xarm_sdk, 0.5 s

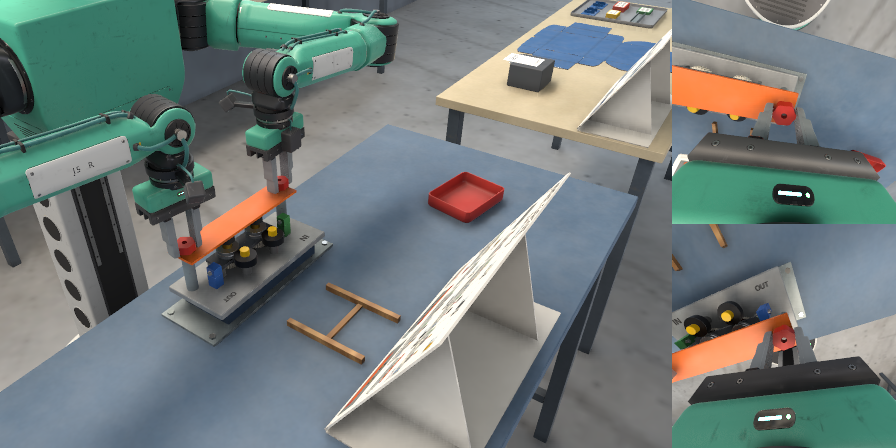R 457 -150 142, 0 0 -100, -16 -99 0, 31. L 455 85 142, 1 0 -100, -6 100 0, 32. Base. Camera 1102 -624 713, -48 66 -57, 81 59 -1
right.set_servo_cartesian([456.9, -150.5, 142.2, 179.9, -0.1, -9.4])
right.set_gripper_position(241)
left.set_servo_cartesian([455.0, 85.5, 142.0, 179.8, 0.5, -176.8])
left.set_gripper_position(246)
base.move(0.0, 0.0, 0.0)

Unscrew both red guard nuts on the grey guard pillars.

right.set_servo_cartesian([457.1, -150.3, 142.3, 179.5, -0.2, 53.3])
right.set_gripper_position(349)
left.set_servo_cartesian([454.0, 85.6, 142.2, 180.3, 0.1, -114.1])
left.set_gripper_position(355)
base.move(0.0, -0.1, 0.0)
